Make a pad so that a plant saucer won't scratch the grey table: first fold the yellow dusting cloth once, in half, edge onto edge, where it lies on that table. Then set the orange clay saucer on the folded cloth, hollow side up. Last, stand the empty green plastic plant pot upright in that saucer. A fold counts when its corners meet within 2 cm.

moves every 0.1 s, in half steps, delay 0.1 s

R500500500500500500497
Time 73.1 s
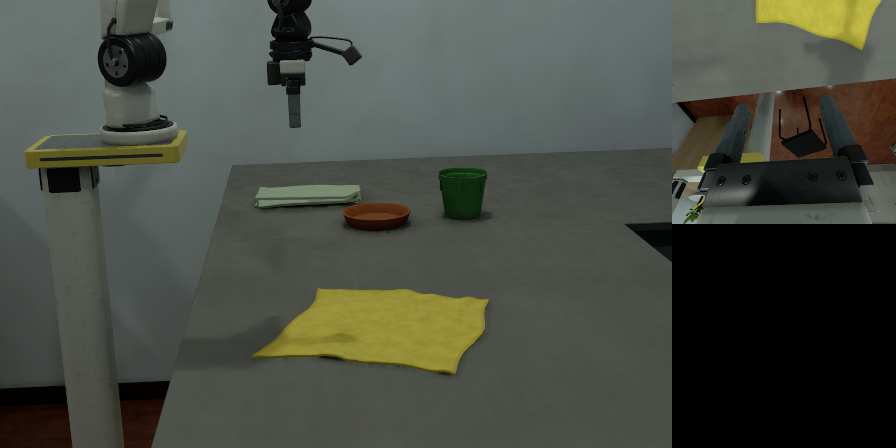C515 R483558635500600500505500400068

R508510488498506499500
R522526472496514499493
R536546451497524497500
R548558436495530496494
R554566430493534495500
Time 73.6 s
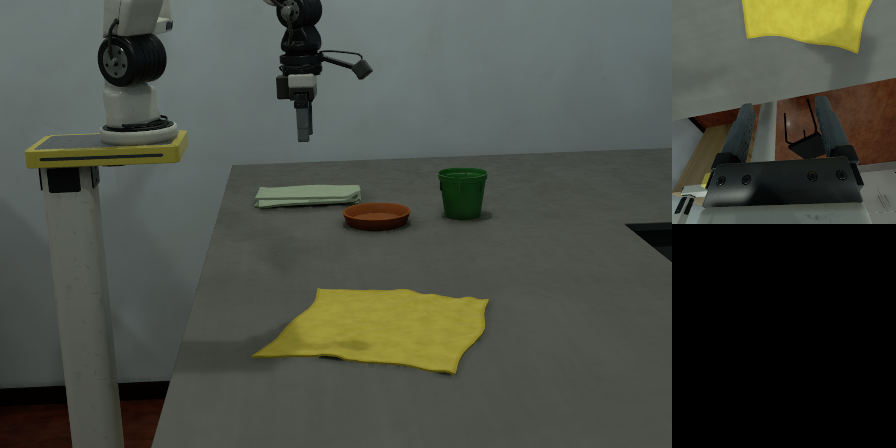C515 R487563630501600498495498400059

R556568429491536495495
R555568426492536493500
R555566426492536493494
R555566426494536494500
R555566426494536492496
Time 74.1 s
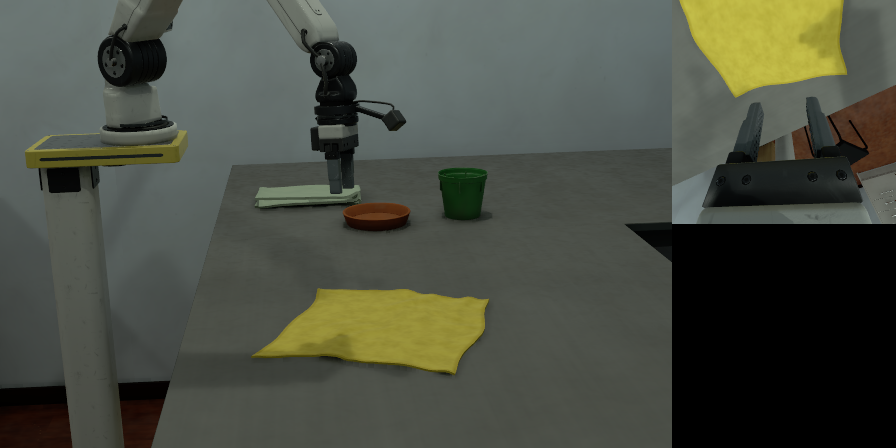C515 R503583609504599491461493408042

R555566426493534491500
R557566427493534491497
R557568427495534490500
R555568426495534490500
R555566426495536490500
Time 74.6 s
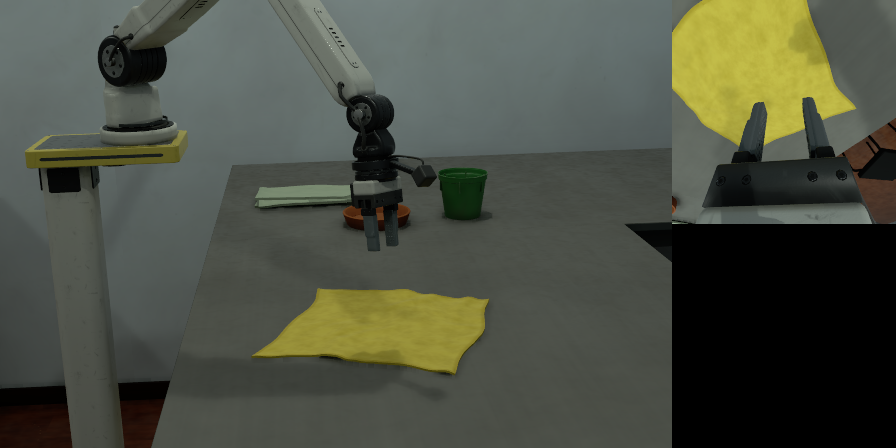C515 R516599592507599485436493423035

R555566426495536490500
R554564430495534490500
R553560434495532490500
R549554439495530490500
R542546447495526490500
